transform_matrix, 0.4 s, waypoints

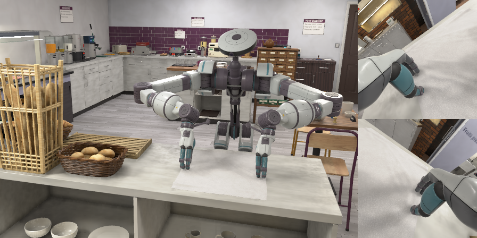R 835 -145 935, 0 1 -100, 100 0 0, 50, tips 21 23 153, 30 93 155, 6 94 154. L 838 204 935, 0 0 -100, -100 0 0, 50, tips 21 -23 153, 29 -93 154, 6 -93 155. Camera 2397 190 1599, -94 -23 -27, -24 97 1
right matrix: 0.000 1.000 0.001 0.835 1.000 0.000 0.006 -0.145 0.006 0.001 -1.000 0.935; gripper: 0.050; thumb: 0.021 0.023 0.153; index: 0.030 0.093 0.155; middle: 0.006 0.094 0.154
left matrix: -0.003 -1.000 0.002 0.838 -1.000 0.003 0.005 0.204 -0.005 -0.002 -1.000 0.935; gripper: 0.050; thumb: 0.021 -0.023 0.153; index: 0.029 -0.093 0.154; middle: 0.006 -0.093 0.155

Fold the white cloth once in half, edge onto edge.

right matrix: 0.001 1.000 -0.009 0.835 1.000 -0.001 0.004 -0.145 0.004 -0.009 -1.000 0.932; gripper: 0.028; thumb: 0.022 0.041 0.150; index: 0.030 0.081 0.153; middle: 0.006 0.087 0.153
left matrix: -0.003 -1.000 0.001 0.838 -1.000 0.003 0.005 0.204 -0.005 -0.001 -1.000 0.931; gripper: 0.028; thumb: 0.022 -0.041 0.150; index: 0.029 -0.081 0.152; middle: 0.006 -0.086 0.152
